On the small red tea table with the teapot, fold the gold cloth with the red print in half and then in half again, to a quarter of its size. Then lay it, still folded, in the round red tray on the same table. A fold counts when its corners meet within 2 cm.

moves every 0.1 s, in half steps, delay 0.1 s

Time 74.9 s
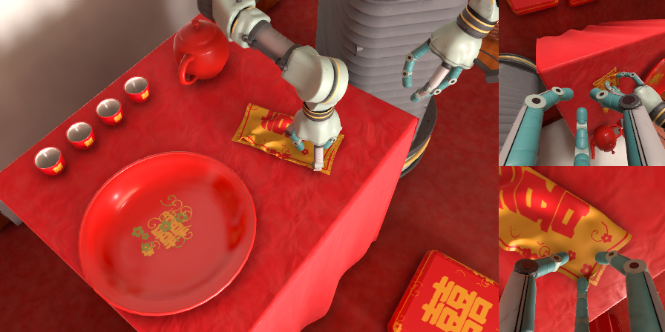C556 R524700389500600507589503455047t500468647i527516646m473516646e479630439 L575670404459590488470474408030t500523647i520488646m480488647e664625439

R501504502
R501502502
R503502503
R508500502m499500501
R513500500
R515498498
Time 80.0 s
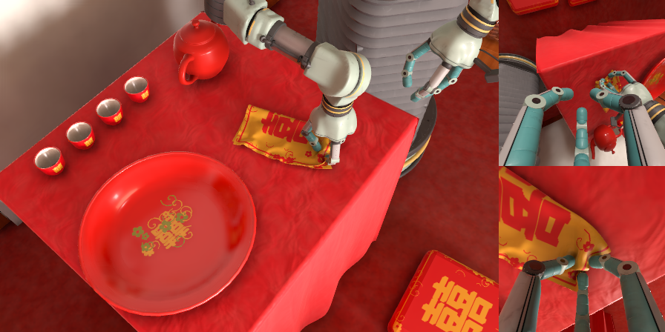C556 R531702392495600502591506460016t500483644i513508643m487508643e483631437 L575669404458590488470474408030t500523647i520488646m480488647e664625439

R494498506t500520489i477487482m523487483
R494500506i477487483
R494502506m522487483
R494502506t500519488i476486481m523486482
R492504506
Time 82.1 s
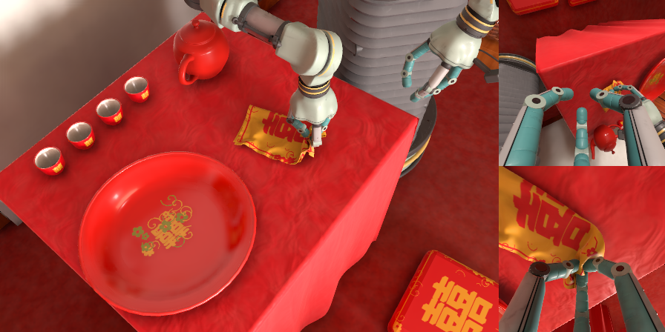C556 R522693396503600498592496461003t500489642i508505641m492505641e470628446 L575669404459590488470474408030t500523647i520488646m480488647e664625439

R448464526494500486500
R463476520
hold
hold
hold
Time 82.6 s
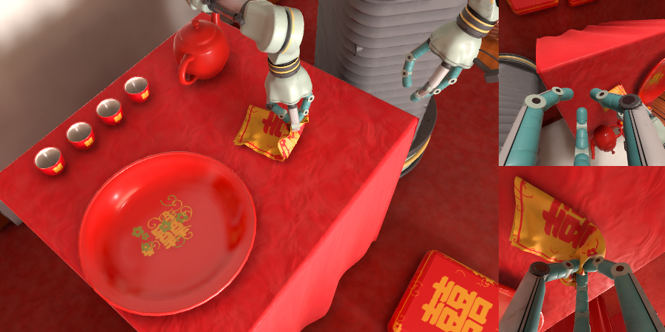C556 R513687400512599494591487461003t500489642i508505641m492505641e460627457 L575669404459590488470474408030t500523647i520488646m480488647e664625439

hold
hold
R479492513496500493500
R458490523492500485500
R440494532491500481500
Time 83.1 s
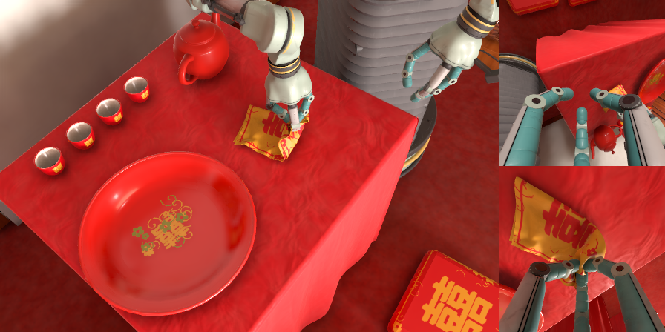C556 R513686400512599494591486461003t500489642i508505641m492505641e459627458 L575670404458590488470474408030t500523647i520488646m480488647e664625439

R442502532491500483500
R448510528492500485500
R455520524492500485500
R460528521492500485500
R465536519492500485500
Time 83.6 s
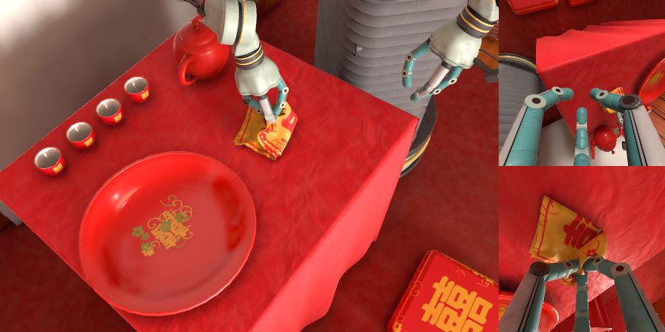C556 R501688406525596487588471463003t500490642i508505641m493505641e449631474 L575669404459590488470474408030t500523647i520488646m480488647e664625439

R469542518492498485500
R474542515494498486500
R484530510495500490500
hold
R499500502
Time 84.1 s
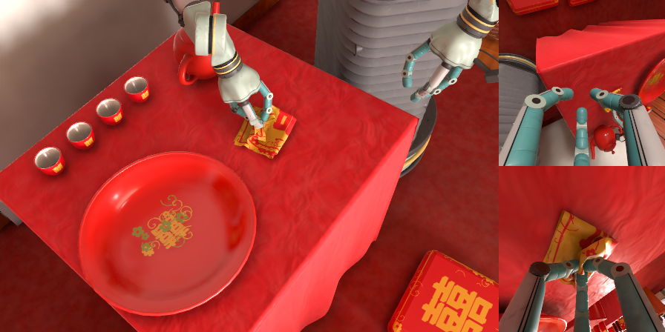C556 R494697409536592483585460465003t500490642i508505641m493505641e445634484 L575670404459590488470474408030t500523647i520488646m480488647e664625439

hold
hold
R507486498500496500500
R512474493500494500500
R519466487500492500500
R519468485500492500500
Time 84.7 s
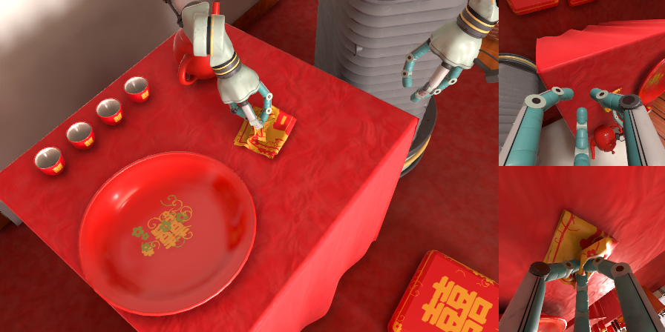C556 R495696409537591482585459466003t500490642i508505641m493505641e445634484 L575670404459590488470474408030t500523647i520488646m480488647e664625439

R516484488500492500500
R511500493500494500500
R504514499500496500500
R501520504
R498522508
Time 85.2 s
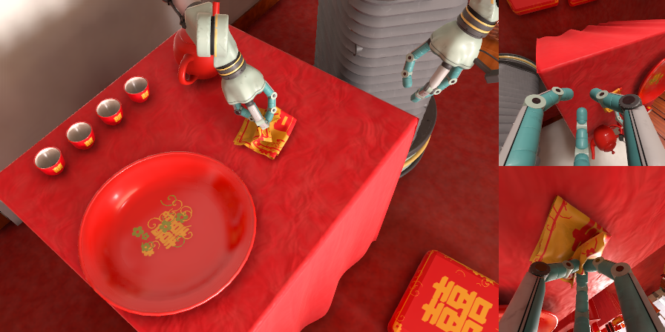C556 R497693406538591484587459471003t500490642i508505641m493505641e446634480 L575670404459590488470474408030t500523647i520488646m480488647e664625439

R496520507
R496512505
R499504504
hold
hold
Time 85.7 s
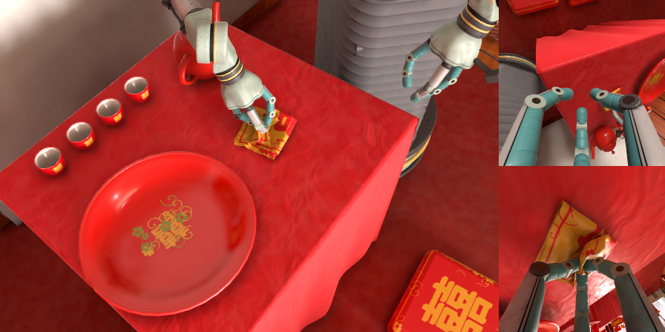C556 R496698407538591485587459471003t500490642i508505641m493505641e446635481 L575670404459590488470474408030t500523647i520488646m480488647e664625439

Rt500520488m524486481
Rt500513493i483490488m517490489
Rt500499500i499499499m501499500
Rt500488504i511506505m489506505
Rt500487504i513508505m486508505
Rt500488503i512508504m487508504
Rt500496501i505503502m494503502
Ri501501500m499501500
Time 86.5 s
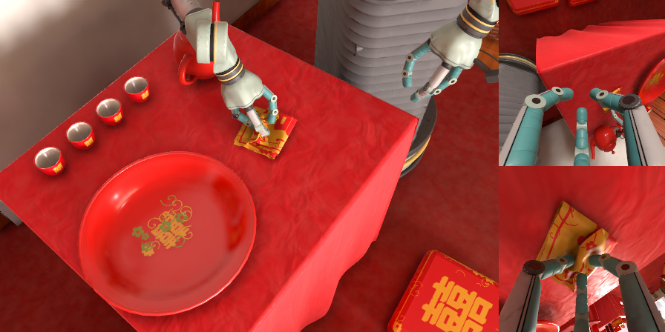C556 R496698407538591485587459471030t500477647i520511647m481511646e446635481 L575670404459590488470474408030t500523647i520488646m480488647e664625439

Rt500501500
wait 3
R501494502
R501492502
R499488502
R497480503
R496470505499498502500
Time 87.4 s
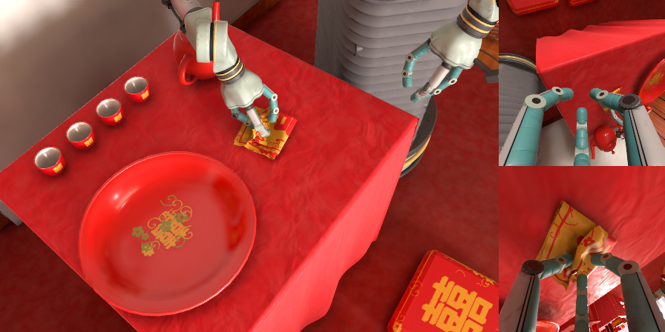C556 R496697407538591485587459471032t500476647i520512647m480512646e446634481 L575670404459590488470474408030t500523647i520488646m480488647e664625439

R496458505500486506500
R501452502498472514500t500505500i496498500m503498500
R507454498499464518500t500506500i496497500m504498500
R514462496498460520500t500506500i496497500m504498500e520478456 Le494502498
R516474496500460519500t500505500i496497500m504498500
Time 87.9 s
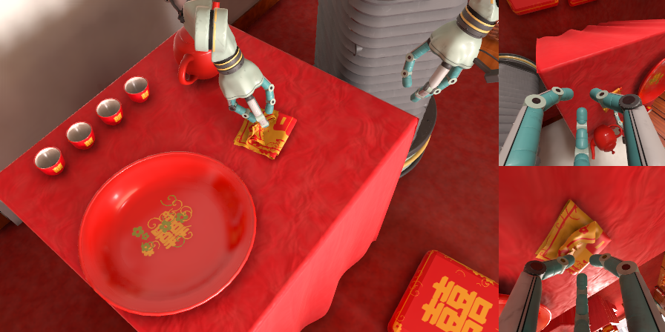C556 R496688407532594489593466486024t500481647i517510647m482511646e448631477 L575669404459590488470474408030t500523647i520488646m480488647e664625439

R516484496500460519500i496498500m504497500
R515492498500460521500t500508497i491495496m509495496
R516496496498460520500t500501500i499499500m502499500
R520498496498460520500
R522500496500462519500t500497501i503502502
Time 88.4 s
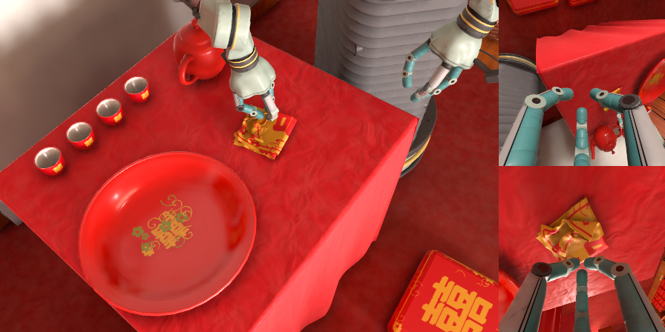C556 R498686407521598497597479513009t500488645i511506645m489506645e451628470 L575670404459590488470474408030t500523647i520488646m480488647e664625439

R523500494500462521500t500498500
R523500494500460521500
R523502494498460520500
R522502496499462518500
R520500498499468516500
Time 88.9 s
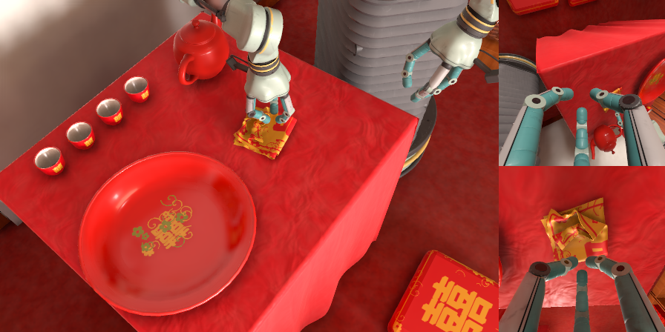C556 R503687405506600501590494542015t500485646i513508647m487508646e457626461 L575670404459590488470474408030t500523647i520488646m480488647e664625439

R515500498500474513500
hold
R504498501
hold
hold
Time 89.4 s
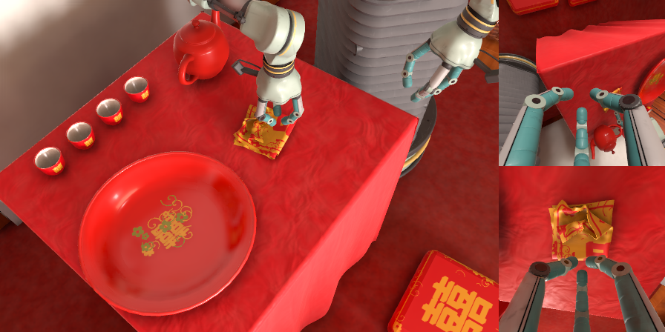C556 R505688404498600501582501557015t500484646i513508647m487508646e460624457 L575670404459590488470474408030t500523647i520488646m480488647e664625439

R503516503
R505536506
R500556508
R493558508
R487546509
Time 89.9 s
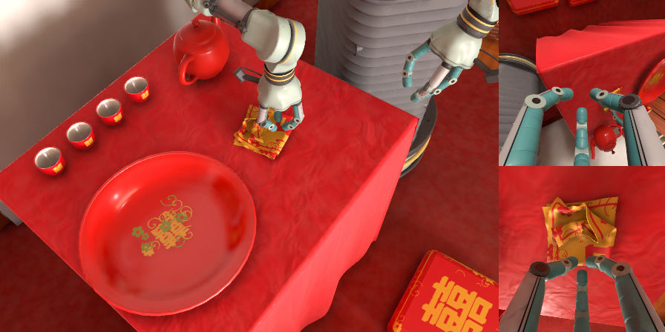C556 R505696405498600501582501557015t500484646i513508647m487508646e460628457 L575670404459590488470474408030t500523647i520488646m480488647e664625439

R487526509
R489508507
R496500505
hold
hold
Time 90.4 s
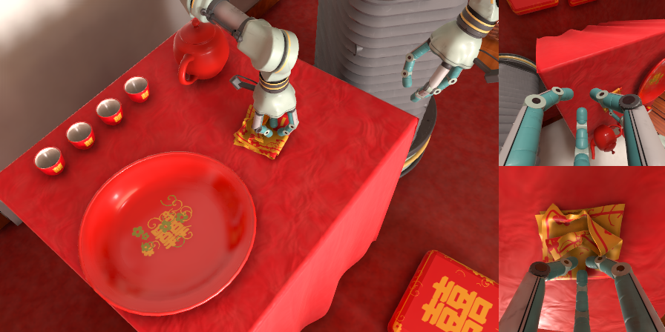C556 R503700406498600501582501557015t500484646i513508647m487508646e459630459 L575669404459590488470474408030t500523647i520488646m480488647e664625439

hold
R501500502
R501502502
R501504502
hold
R499500502
R497500503t500498500i502501500m497501500
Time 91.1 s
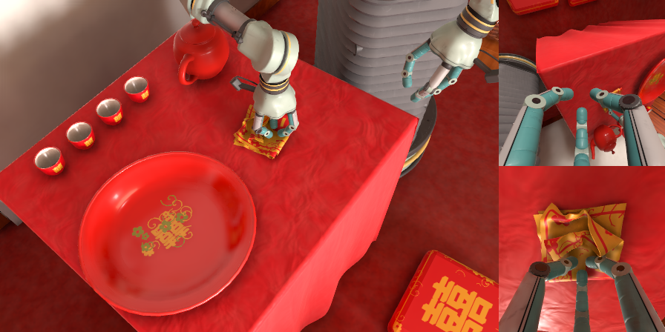C556 R503701406498600501582501557015t500484646i513508647m487508646e459630458 L575670404459590488470474408030t500523647i520488646m480488647e664625439

R494500505
R494500505t500496500i504502500m496502500
R494498506t500495500i505503500m495502500
R494498506t500494500i507503500m494503500
R494498506t500494501i507504501m494503501
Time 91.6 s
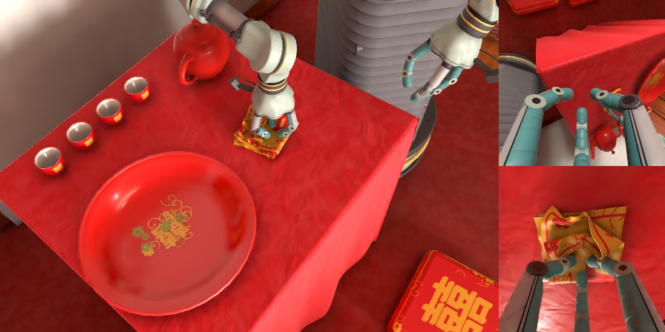C556 R502701406498600501582501557021t500481646i516509646m484510646e458631459 L575669404459590488470474408030t500523647i520488646m480488647e664625439

R494500505t500492501i508504501m493504501
R496498505i507504501m494503501
R496498505t500492500i508504500m492504501
R496498505i507504500
R494500505t500493500i507504500m491505501
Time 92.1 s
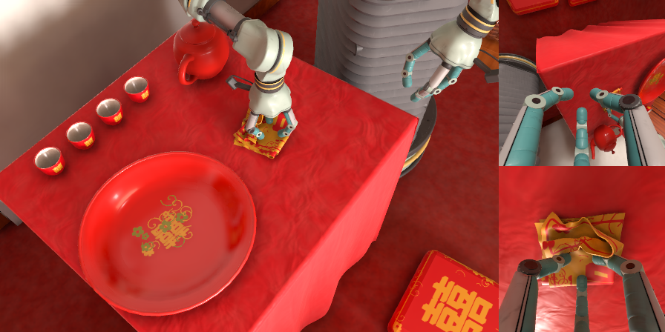C556 R500701407498600501582501557040t500472647i525514647m477513646e457631461 L575669404459590488470474408030t500523647i520488646m480488647e664625439

hold
R496498505t500495500i506503500m491505501
R496498505m491505501
R494498505t500495500i505503500m490506501
R494498505t500499500
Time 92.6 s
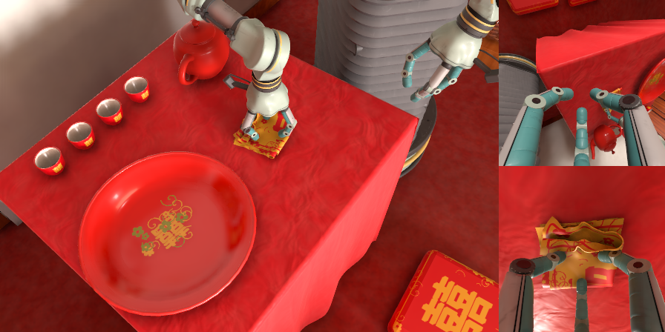C556 R499701408498600501582501557056t500464647i532519646m470517646e456631462 L575670404459590488470474408030t500523647i520488646m480488647e664625439

Rm495503500
R497500503i500499500m499501500
R497498503i498499500
R494494505t500499500i499499500
R494494506t500496500i501501500m497501501
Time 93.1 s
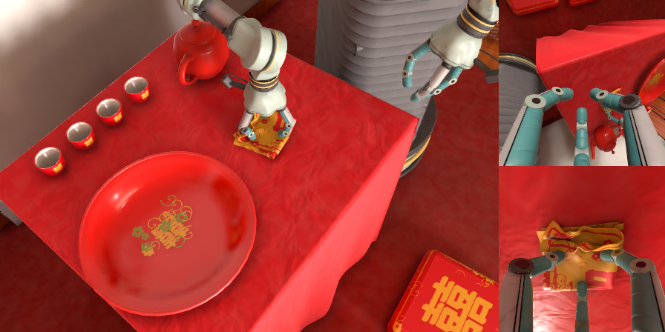C556 R498701408498600501582501557062t500462647i534520646m467520646e456631463 L575670404459590488470474408030t500523647i520488646m480488647e664625439

R494496506t500495500i503502500m497502500
R496498505t500496500i503502500m497502500
R496498505t500495500i504502500m495503500
R496498505t500496500i504502500m495503500
R494498505t500495500i505503500m493504500
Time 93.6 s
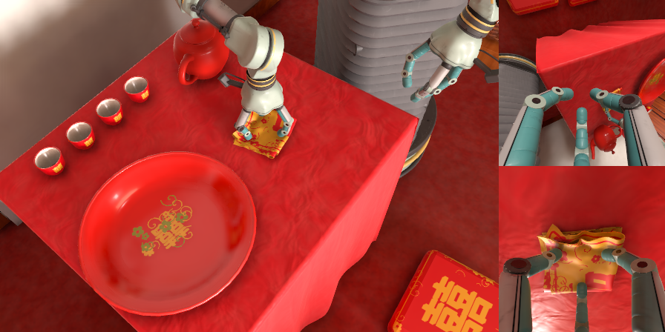C556 R496701409498600501582501557070t500457646i537521646m463522646e455631464 L575670404459590488470474408030t500523647i520488646m480488647e664625439

R494500505
R494498505t500495500i505502500m492504500
R496498505i504502500m493504500
R496498505t500494500i505503500m491505500
R496500505t500495500
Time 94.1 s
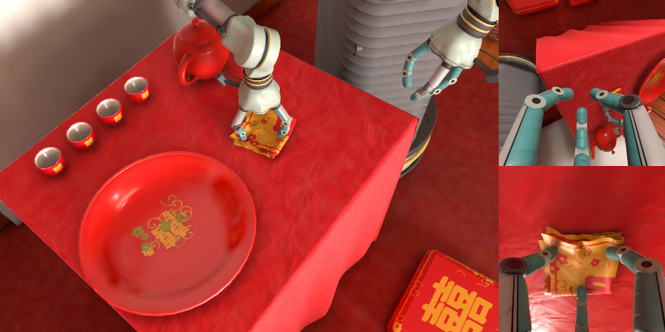C556 R494701410498600501582501557085t500450646i543525646m455526646e454631465 L575669404459590488470474408030t500523647i520488646m480488647e664625439

R494498505t500492500i507504500m491505500
R494498505i507504500
R494498505t500492500i510505500m490506500
R496500505t500496500i510505500
R496500505i511505500m493504500
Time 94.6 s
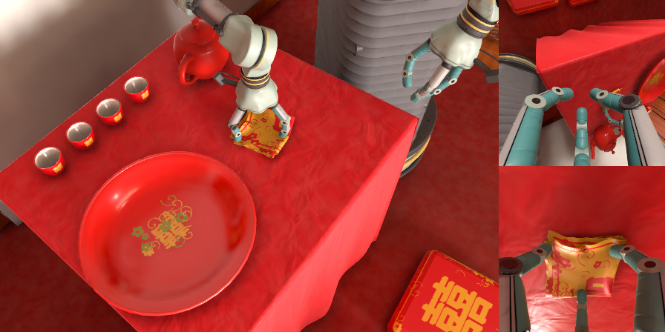C556 R493701411498600501582501557104t500439647i550529646m446531646e453631467 L575670404459590488470474408030t500523647i520488646m480488647e664625439

R496498505t500499500i509504499m493504499
R494498505t500498500
R496498505t500496500i501501500m493504499
Ri498499501m496503500
hold
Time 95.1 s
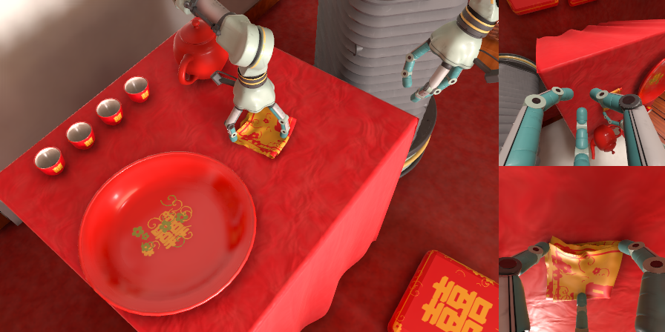C556 R492701411498600501582501557118t500437647i559534646m440535646e453631467 L575670404459590488470474408030t500523647i520488646m480488647e664625439

R501498502t500499500m500501500
Rm501499500
Rt500504501i494497501m506497502
Rt500511501i486492501m515491503
Rt500518500i478488500m524486502
R499498502499500502500t500517499i479488499m526485501
R499494502500500500500t500510499i488493498m518490499
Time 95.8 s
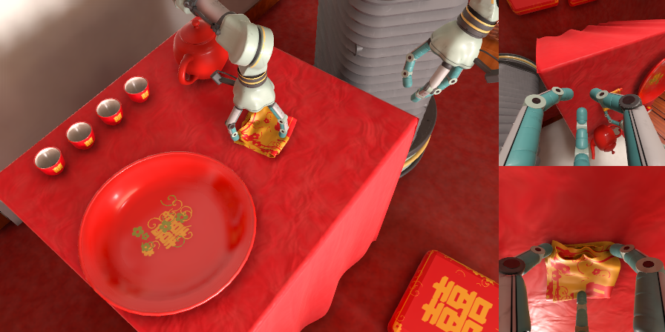C556 R492701411498600501582501557096t500446647i545526648m446531648e453631468 L575669404458590488470474408030t500523647i520488646m480488647e664625439

R499486502t500505499i496498498m510495498
R499474504499500502500t500504499i500500499
R501458502t500508499i497498499m505497498
R501450502i498499500m502498500
R502450501t500504500m501499500
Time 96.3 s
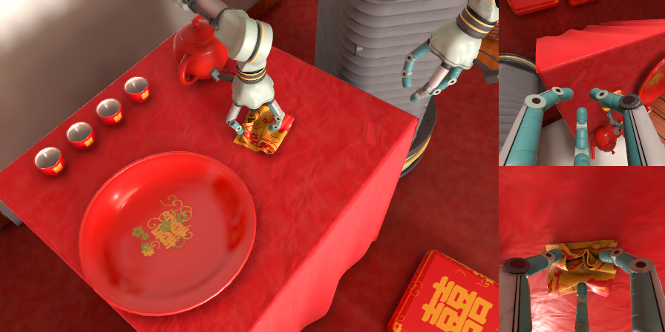C556 R492698411498600500582501557064t500459646i533519645m464521646e452630468 L575670404459590488470474408030t500523647i520488646m480488647e664625439

R501460502t500497501i504502501m499501501
R501474502t500488501i511506501m492505500
Rt500480501i518510501m485509501
Rt500476500i521512500m480512500
hold
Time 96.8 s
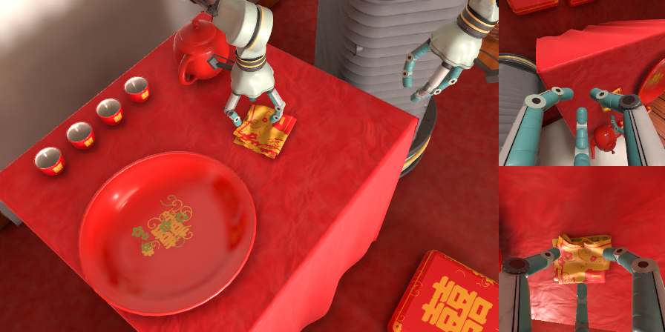C556 R492690411498600500582502557080t500451647i541524647m458524647e452627469 L575669404459590488470474408030t500523647i520488646m480488647e664625439

hold
hold
R504496501
R504496501502500501500i501501500m499500500
hold
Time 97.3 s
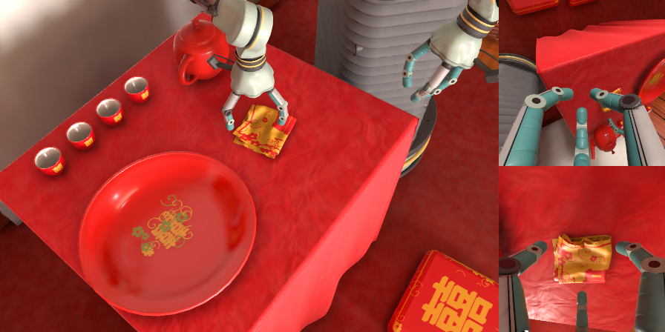C556 R492690411498600500582502557114t500434646i556532646m444533646e452627469 L575670404459590488470474408030t500523647i520488646m480488647e664625439

R501496502
hold
hold
R502496507505500491500t500499500i501500500m499501500
R504498514510500482500
R505500518515502473500
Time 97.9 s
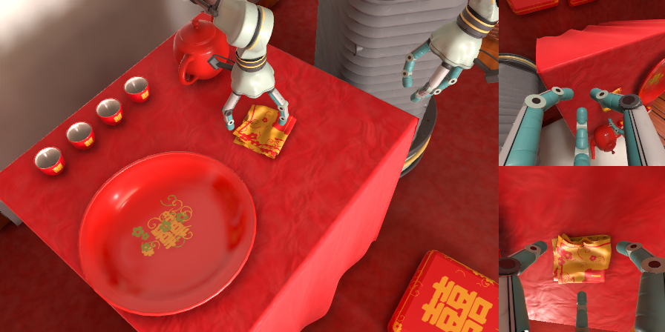C556 R492690412499600502582500558116t500434646i557533646m443533647e452627468 L575670404459590488470474408030t500523647i520488646m480488647e664625439

R504504520516502469500
R505514518515500473500
R505524516510500480500
R505528510505500489500
R502524507
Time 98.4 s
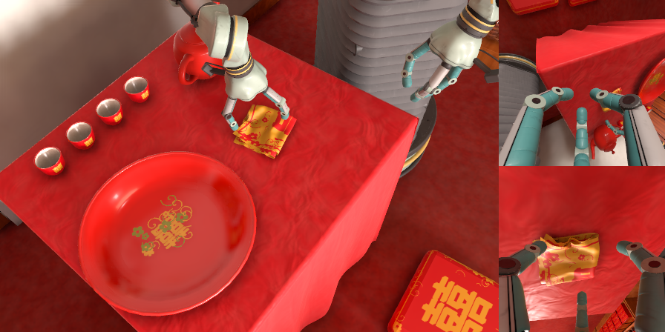C556 R494693416519597513580477556117t500434647i557533646m443533647e451630471 L575670404459590488470474408030t500523647i520488646m480488647e664625439

R501514502
R501504502
hold
hold
R501498502
R501502502
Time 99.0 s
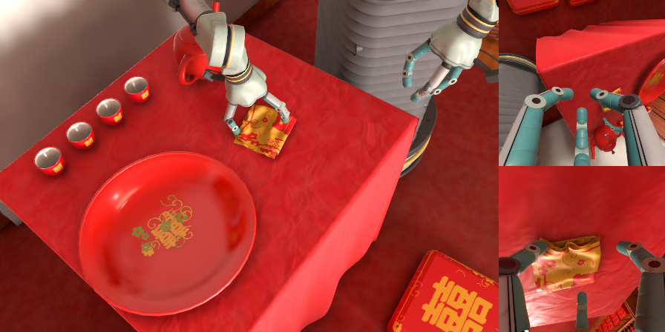C556 R494696416521597513580475555117t500434647i557533646m443533647e451631471 L575670404459590488470474408030t500523647i520488646m480488647e664625439

R501506502
R503506503
hold
R503500503
R500500500
